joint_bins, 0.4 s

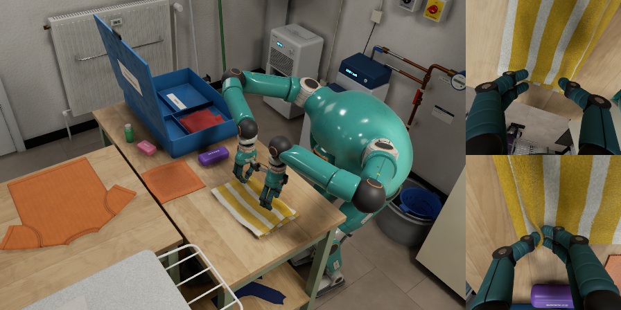R joints 129 51 -84 105 102 -84 70, 475 -40 826, 0 0 -100, 98 19 0, 0, tips 0 -12 146, 12 5 147, -12 5 148. L joints 133 73 -81 114 -71 90 -79, 468 158 890, 0 0 -100, -86 -52 0, 48, tips 0 33 146, 12 -32 147, -12 -32 146. Torso joints 310. Base. Camera 1048 989 1925, -34 -68 -64, -91 42 4

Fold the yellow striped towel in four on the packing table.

132 129 131 127 132 124 127 0 128 132 124 128 124 125 128 124 125 128 128 128 128 128 128 128 96 128 128 128 128 128 128 128 128 128 128 128 128 128
